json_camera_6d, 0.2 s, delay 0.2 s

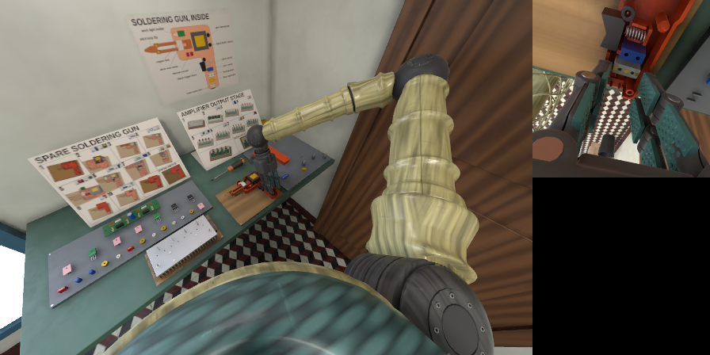R 26 38 782, 25 83 50, 75 -49 45, 32. Base. Head -27 47. Camera 1454, 0 -68 -73
{"arm": {"position": [0.026, 0.038, 0.782], "rotation": [-0.617, -0.262, 0.742, 0.747, -0.491, 0.448], "gripper": 0.032}, "base": [0.000, 0.000, 0.000], "head": [-0.463, 0.819]}

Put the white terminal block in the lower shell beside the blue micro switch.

{"arm": {"position": [0.026, 0.032, 0.775], "rotation": [-0.617, -0.262, 0.742, 0.747, -0.492, 0.448], "gripper": 0.031}, "base": [0.000, 0.000, 0.000], "head": [-0.460, 0.818]}
